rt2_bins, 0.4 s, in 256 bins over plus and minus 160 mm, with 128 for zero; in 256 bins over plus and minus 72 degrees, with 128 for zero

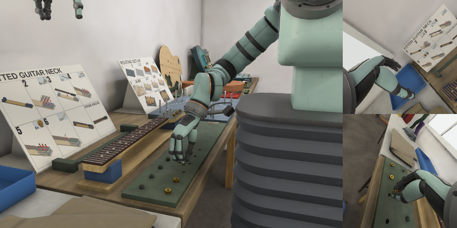R 279 105 39, 0 0 -100, 50 86 0, 6, tips 13 30 104, 20 47 105, 5 49 105. L 501 255 389, 0 0 -100, -100 0 0, 70, tips 12 2 105, 18 -80 105, 3 -81 105. Base. Camera 77 774 329, 32 -92 -24, -94 -33 0

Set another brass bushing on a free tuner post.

0 132 118 130 128 127 129 255 128 128 128 128 128 128 128 128 128 128 128 128 128 128 128 34 128 128 128 128 128 128 128 128 128 128 128 128
